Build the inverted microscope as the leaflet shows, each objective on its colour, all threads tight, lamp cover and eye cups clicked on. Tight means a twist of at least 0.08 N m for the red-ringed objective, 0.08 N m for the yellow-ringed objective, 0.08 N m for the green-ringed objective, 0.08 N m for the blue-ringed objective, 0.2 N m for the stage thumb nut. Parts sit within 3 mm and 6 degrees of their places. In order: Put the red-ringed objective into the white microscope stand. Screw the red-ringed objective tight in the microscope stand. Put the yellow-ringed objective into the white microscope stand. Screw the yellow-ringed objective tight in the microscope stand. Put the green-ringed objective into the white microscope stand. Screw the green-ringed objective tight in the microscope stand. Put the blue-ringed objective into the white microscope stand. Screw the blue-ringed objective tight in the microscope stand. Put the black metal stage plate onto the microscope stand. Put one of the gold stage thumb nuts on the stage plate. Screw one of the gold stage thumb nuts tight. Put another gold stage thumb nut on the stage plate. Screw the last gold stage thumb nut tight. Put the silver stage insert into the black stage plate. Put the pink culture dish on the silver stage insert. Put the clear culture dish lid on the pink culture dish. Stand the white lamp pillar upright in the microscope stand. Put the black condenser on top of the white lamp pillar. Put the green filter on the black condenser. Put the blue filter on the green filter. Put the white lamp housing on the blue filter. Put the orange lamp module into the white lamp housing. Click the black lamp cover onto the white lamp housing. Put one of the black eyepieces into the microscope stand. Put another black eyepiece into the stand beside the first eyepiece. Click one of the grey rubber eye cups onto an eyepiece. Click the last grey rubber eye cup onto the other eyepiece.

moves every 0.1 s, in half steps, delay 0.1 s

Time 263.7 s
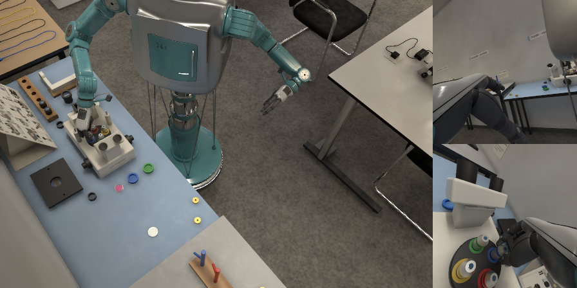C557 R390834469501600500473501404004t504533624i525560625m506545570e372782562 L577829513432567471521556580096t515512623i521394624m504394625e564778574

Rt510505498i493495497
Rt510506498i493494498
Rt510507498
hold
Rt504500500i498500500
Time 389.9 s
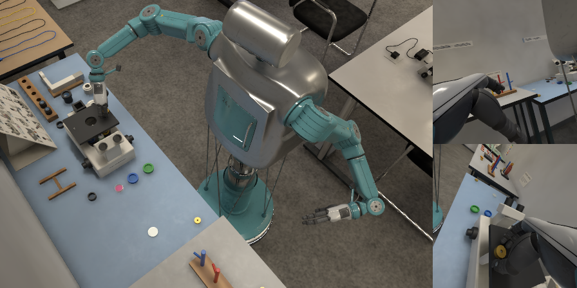C557 R405822493500600500509500400037t515520624i521572625m504572625e455750553 L614829386428567514563556555096t515512623i521394624m504394625e639778443

hold
R499484502
R501470498
R499462478502498501500
R500460451500496500500
R504454425500494500500
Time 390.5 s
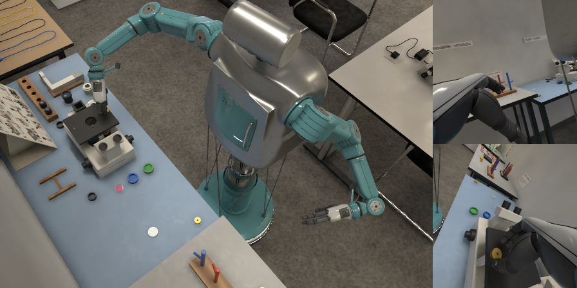C557 R405816490500600501510501400036t515521624i521572625m504572625e454748552 L614829386428567514563556555096t515512623i521394624m504394625e639778443

R514448410500494500500
R529448402500492500500
R543454405500492500500
R554464411500492500500
R565472416500492500500
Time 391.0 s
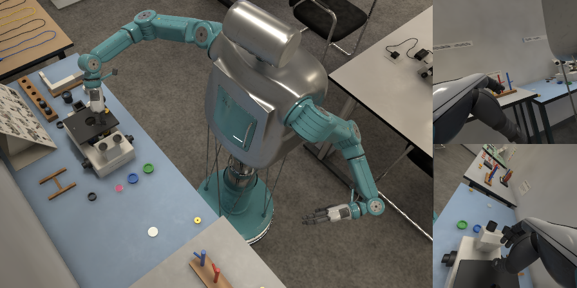C557 R412804466499600501516501401036t515521624i521572625m504572625e450752543 L614829386428567514563556555096t515512623i521394624m504394625e639778443

R576482420498492499500
R585490425498490499500
R590500434498490499500
R593506439501490498500
R593516439501490498500
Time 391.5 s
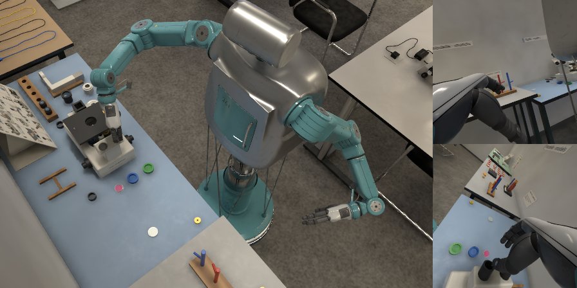C557 R433801447499600501524501403036t515521624i521572625m504572625e448758535 L614829386428567514563556555096t515512623i521394624m504394625e639778443

R593522439498490499500e500530458
R595528444498492499500
R596534448500492500500
R595540450500490500500
R593540449498490499500
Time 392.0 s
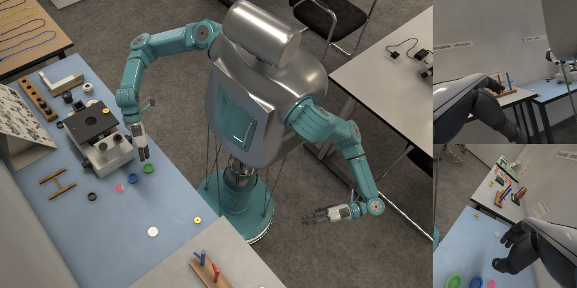C557 R459808431500600501532501405036t515521624i521572625m504572625e450768523 L614829386428567514563556555096t515512623i521394624m504394625e639778443

R591544449498490499500
R590548448500490500500
R586550445500492500500
R584552440500492500500
R580556439500492500500
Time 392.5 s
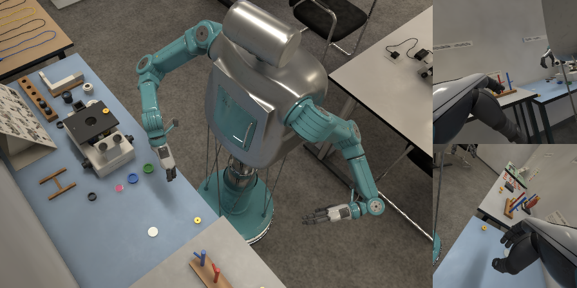C557 R480819419500600501540501408036t515521624i521572625m504572625e456778510 L614829386428567514563556555096t515512623i521394624m504394625e639778443

R576560439498492499500
R568564439498494499500
R562566437500494500500
R556568437
R545568442
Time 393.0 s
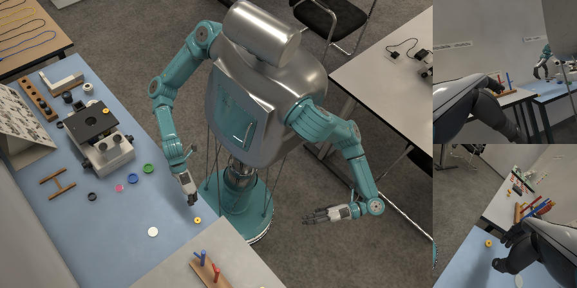C557 R501837400500600501546501411036t515521624i521572625m504572625e472788488 L614829386428568514563556555096t515512623i521394624m504394625e639778443

R528560455
R514548471
R503526486
R499508496
hold
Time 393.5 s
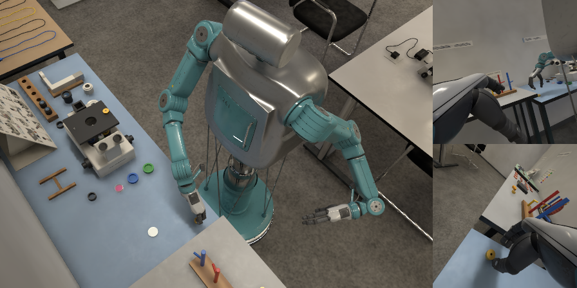C557 R506849391500600501546501411036t515521624i521572625m504572625e478789480 L614829386428567514563556555096t515512623i521394624m504394625e639778443

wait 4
Rt500499501i500502501
Rt500492502i499510502m500492496
Rt500481502i497521501m501478480
Rt500472499i495527498m502472459
Rt500475497i495523496m501480459
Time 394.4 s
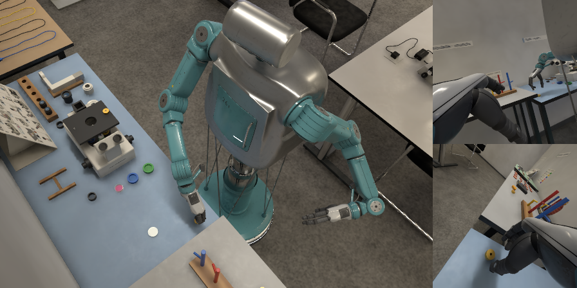C557 R506849391500600501546501411052t515504626i519592627m505550605e478789480 L614829386428567514563556555096t515512623i521394624m504394625e639778443

Ri498514497m501493471
Ri498506498
Rt500497499m500500495
Ri499500500m500500497
hold
hold
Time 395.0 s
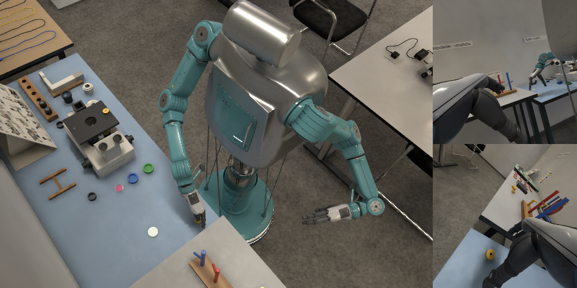C557 R506849391500600501546501411071t515488623i515606623m506543575e478789480 L614829386428567514563556555096t515512623i521394624m504394625e639778443

R500502500t500502501
R501508498t500511502i500494502
R501514498t500517502i500489502
R501516498t500514501i500488502
R501518496498500499500t500510499i500488500
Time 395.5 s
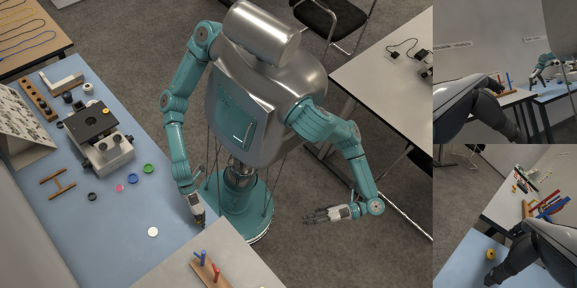C557 R506851391500600501546501411055t515500625i515598626m506543574e479789480 L614829386428567514563556555096t515512623i521394624m504394625e639778443

R501520496t500508499i500490499
R501520498t500511500i500491500
R501522498t500507500i500489500
R501526498t500505500i500489500
R501528498t500503500i500496500
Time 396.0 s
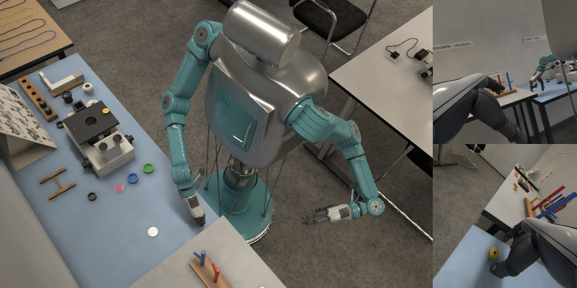C557 R507857390500600500546500411034t515514624i515581626m506543574e482790478 L614829386428567514563556555096t515512623i521394624m504394625e639778443

R498528499i500496500
R500526500t500503500
R500520500t500499500i500499500
R500512500t501506499i501492499m500500499
R500504500t500502500i500499500m500500501
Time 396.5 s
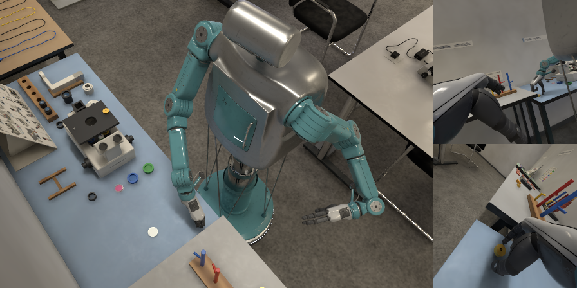C557 R506863390500600500546500411029t515516624i515576626m506543574e484790477 L614829386428567514563556555096t515512623i521394624m504394625e639778443

Rt500505499i500494499m501500500
Rt500499500i500503500m500500501
hold
Rt500503501i500497501
R503500499i500496500
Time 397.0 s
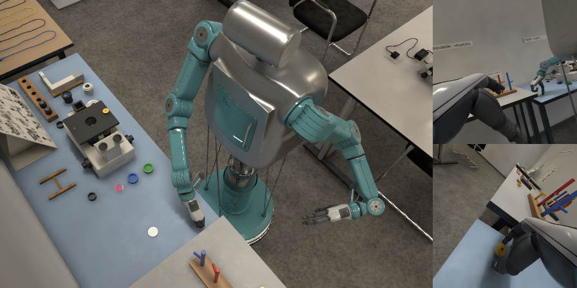C557 R507863390500600500546500411024t515519624i516574625m506543574e484790477 L614829386428567514563556555096t515512623i521394624m504394625e639778443

Rt500505500
R503500499t500505500i500494500
Rt500505500
hold
Rt500504500i500494500
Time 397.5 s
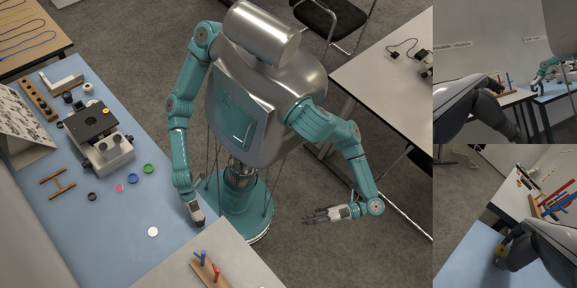C557 R507863390500600500546500411013t515526625i516567626m506543574e484790476 L614829386428567514563556555096t515512623i521394624m504394625e639778443

Rt500505500i500494500
Rt500502500i500498500
Rt500506499i500493498m500500499
Rt501512497i502488496m500500497
Rt501516495i502483494
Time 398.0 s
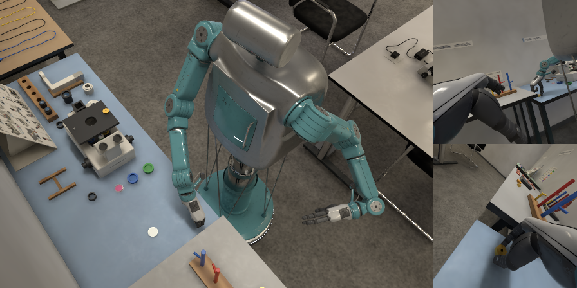C557 R507863390500600500546500411010t515528625i515564626m506543573e484790476 L614829386428567514563556555096t515512623i521394624m504394625e639778443

Rt501516495m500500497
Rt501518495i502483495m500500497
Rm500500497
Rm500500497
hold
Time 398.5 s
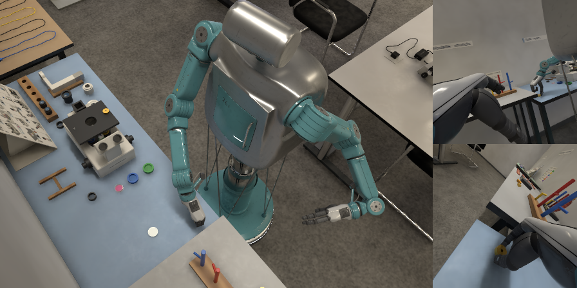C557 R507863390500600500546500411009t515529625i515563626m506544569e484790476 L614829386428567514563556555096t515512623i521394624m504394625e639778443

R500492500t502517495m500500497
R500478500
R492462504499504502500
R481452513500510500500m500500497
R463444528500518500500
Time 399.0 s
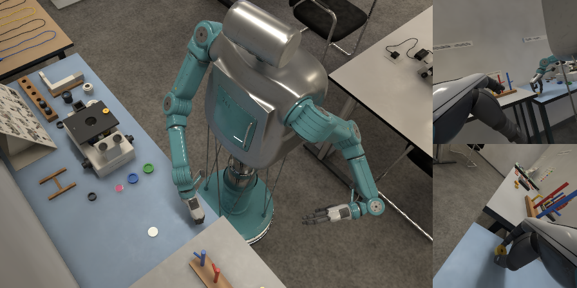C557 R505856391500600500543500410010t515529625i515563626m506544566e481790480 L614829386428567514563556555096t515512623i521394624m504394625e639778443

R443436542500524500500
R431434548500526500500m500501498
R426434549500528500500
R427436547501530498500
R427438547501532498500
